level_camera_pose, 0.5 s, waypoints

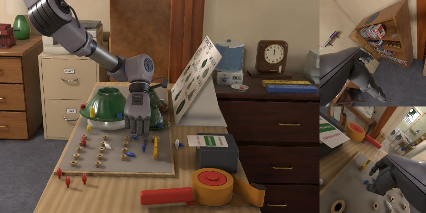R -36 517 1125, 0 100 0, 1 0 -100, 13, tips 15 27 124, 22 66 126, 5 44 74, -11 40 66, -27 38 60. L -759 -28 1960, 0 100 0, -50 0 -87, 96, tips 15 12 123, 26 -105 124, 5 -106 125, -16 -106 122, -40 -102 103. Base. Camera 1439, 1 34 94, 100 -3 0
R491629531500600500501500400013t500500500i500500500m500500500r500500500l500500500 L310493740500600500450500413096t500500500i500500500m500500500r500500500l500500500 B500500500

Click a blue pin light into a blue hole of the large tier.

R491635532500600500501500400013l500499499
